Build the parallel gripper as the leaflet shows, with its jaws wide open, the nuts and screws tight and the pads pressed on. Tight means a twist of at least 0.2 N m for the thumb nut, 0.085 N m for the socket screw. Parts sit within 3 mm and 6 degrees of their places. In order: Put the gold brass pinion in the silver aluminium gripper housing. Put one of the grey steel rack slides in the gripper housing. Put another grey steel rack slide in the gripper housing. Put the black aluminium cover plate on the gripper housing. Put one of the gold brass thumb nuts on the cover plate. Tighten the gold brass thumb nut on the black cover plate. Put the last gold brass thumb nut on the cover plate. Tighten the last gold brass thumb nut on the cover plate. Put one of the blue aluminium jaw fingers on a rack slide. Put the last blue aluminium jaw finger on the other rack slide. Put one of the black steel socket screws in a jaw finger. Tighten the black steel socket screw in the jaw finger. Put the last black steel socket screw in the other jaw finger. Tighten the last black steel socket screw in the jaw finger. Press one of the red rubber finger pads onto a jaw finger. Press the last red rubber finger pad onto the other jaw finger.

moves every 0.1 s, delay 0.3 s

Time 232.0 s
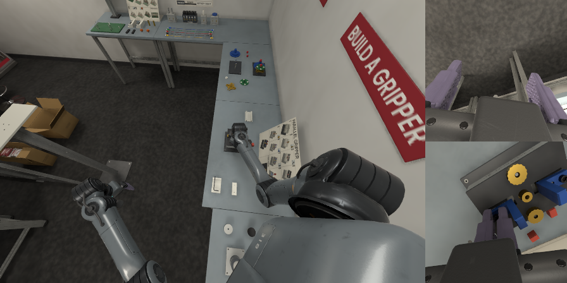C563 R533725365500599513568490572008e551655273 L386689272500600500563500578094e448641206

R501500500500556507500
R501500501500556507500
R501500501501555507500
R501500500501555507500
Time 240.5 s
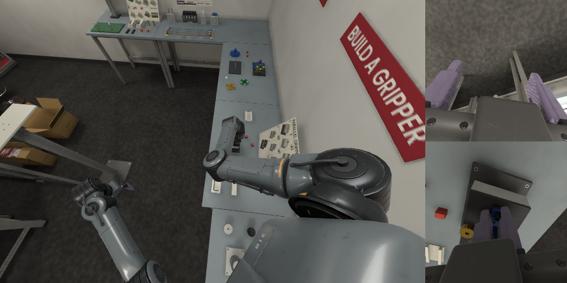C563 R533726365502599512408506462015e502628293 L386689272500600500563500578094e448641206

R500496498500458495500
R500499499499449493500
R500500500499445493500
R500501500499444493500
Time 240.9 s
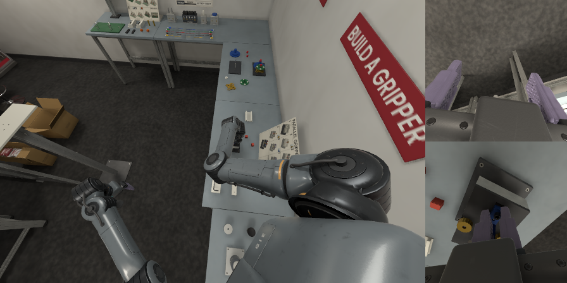C563 R533724364502599513424510435015e504631289 L386689272500600500563500578094e448641206

R501501500499444493500
R500500500499444493500
R500500500499444493500
R500500500499445493500
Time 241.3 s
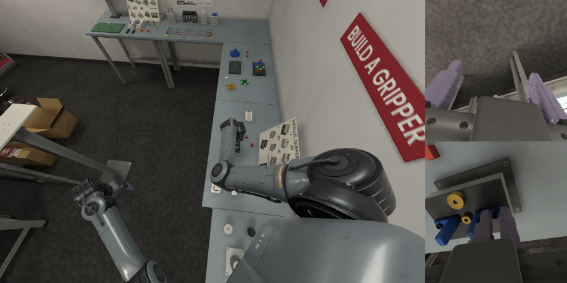C563 R533724364502599513499513401015e512639284 L386689272500600500563500578094e448641206

R500500500499445493500
R500500500499444493500
R500500500499445493500
R500501500499445493500
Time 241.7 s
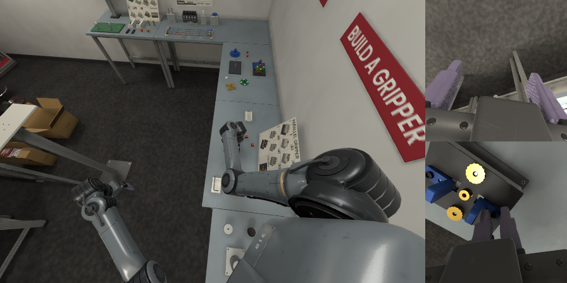C563 R533724364502599513575507434015e524647279 L386689272500600500563500578094e448641206

R500501500499444494500
R501500500499444494500
R500499500500445493500
R500500500500445493500
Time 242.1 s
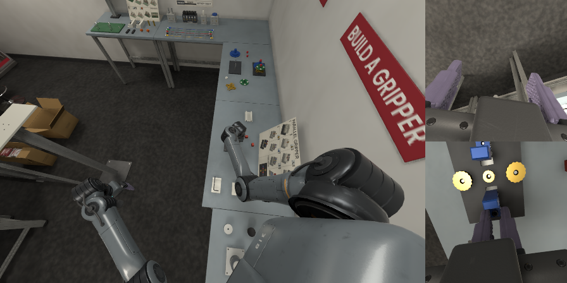C563 R533724364502599512597495525015e539652275 L386689272500600500563500578094e448641206

R500500500499445494500
R500499501499445494500
R500499501499445494500
R500500501499445493500
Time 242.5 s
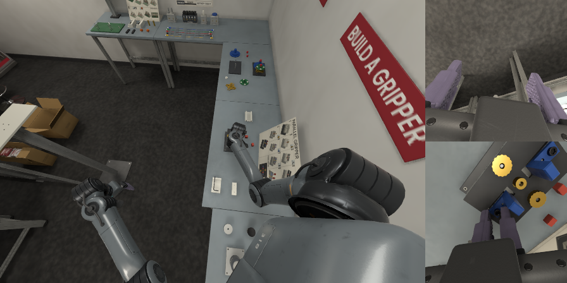C563 R533724364502599513553488584015e552655272 L386689272500600500563500578094e448641206

R500500502500445493500
R500500502499446494500
R500502502499454495500
R501505502499465496485e504500504
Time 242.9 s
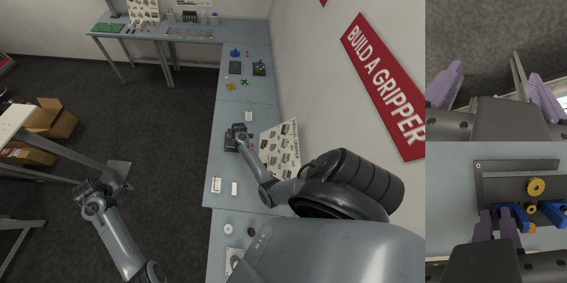C563 R533724364503599513471489595015e561655273 L386689272500600500563500578094e448641206

R500504501500481498500e500500501
R499501500
hold
hold
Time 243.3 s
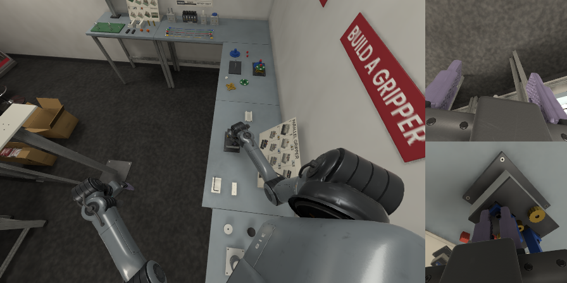C563 R534725365502599513420494560015e563655275 L386689272500600500563500578094e448641206

hold
hold
hold
R501501500500514502500
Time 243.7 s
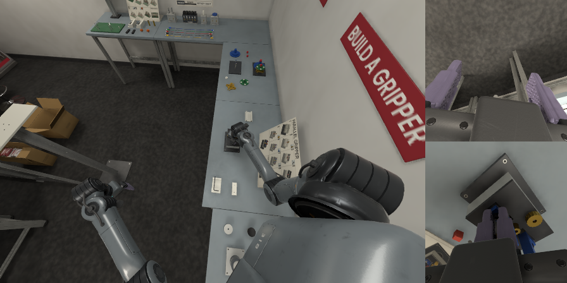C563 R533725365502599513419494558008e563655275 L386689272500600500563500578094e448641206

R501501499500530504500
R501501499500543506500
R501501500501552507500
R501501500501556507500
R501501500501556507500
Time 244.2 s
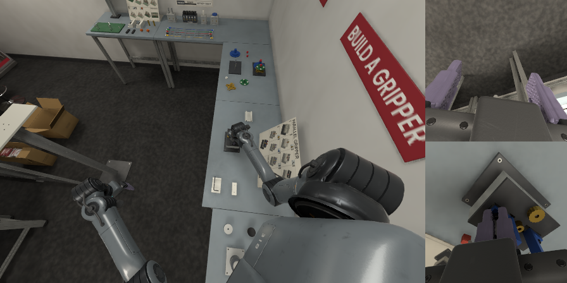C563 R533725365501599513440491580008e560655273 L386689272500600500563500578094e448641206

R501501500501556507500
R501501500501556507500
R502500500501556507500e473497505
R502500500500556507500
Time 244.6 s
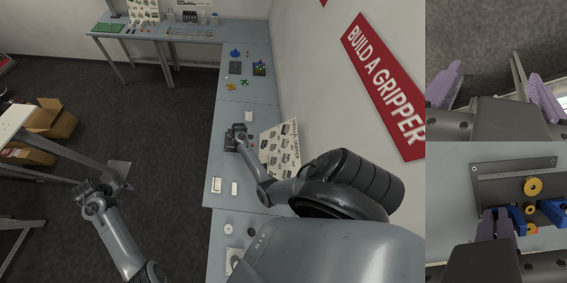C563 R533725365501599513520487597008e552655273 L386689272500600500563500578094e448641206

R502500500500555507500
R502500501501555506500
R502500501501555506500
R502500501501555507500
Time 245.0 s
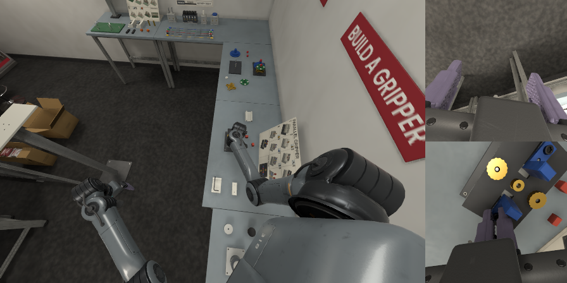C563 R533725365500599512588494547008e540653275 L386689272500600500563500578094e448641206

R502500501501555507500
R502501501501555507500
R502501501501555507500
R502501501501556507500
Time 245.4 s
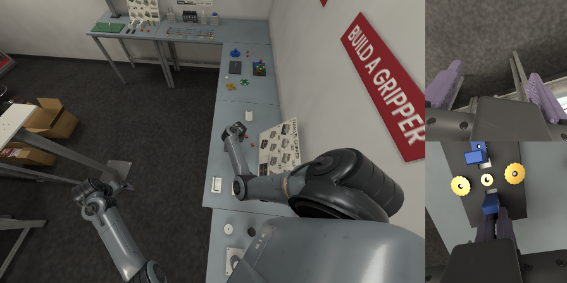C563 R533725365501599513589505455008e526647279 L386689272500600500563500578094e448641206

R502501501501556507500
R502501501501555507500
R503501500501555507500
R503500500501556507500
